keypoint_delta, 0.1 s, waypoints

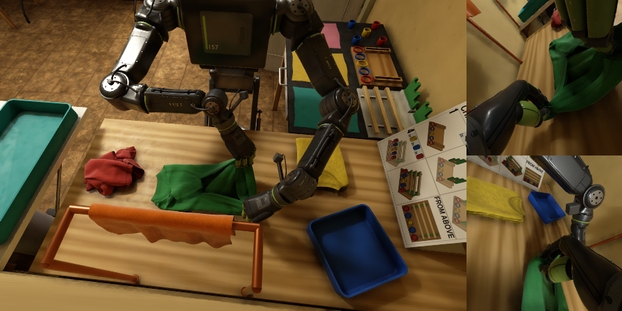R 35 678 400, 0 100 0, 72 0 -70, 0, tips 17 47 121, 23 60 126, 3 59 125, -13 53 122, -28 55 110. L 69 748 236, 0 100 0, 97 0 25, 0, tips 16 -46 122, 21 -60 126, 4 -53 124, -13 -50 122, -28 -52 110. Base. Camera 812, 0 86 52, 100 0 0

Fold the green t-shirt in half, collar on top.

R519517505500500500500500501t501520490i497481493m501492496r500500500l500501500 L501499502500500499500500499t502478489i499518492m500505497r500500500l500499500 B499500500
